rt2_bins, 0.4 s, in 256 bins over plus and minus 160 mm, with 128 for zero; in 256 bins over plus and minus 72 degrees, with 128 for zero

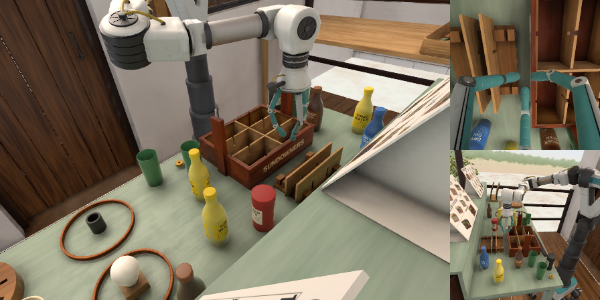R 516 -299 125, 0 0 -100, -63 78 0, 21, tips 0 -17 199, 14 9 199, -15 9 200. Base. Camera 697 -929 566, -44 67 -60, 87 48 -9

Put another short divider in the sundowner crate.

0 147 121 128 128 128 156 224 128 128 128 128 128 128 128 128 128 128 128 128
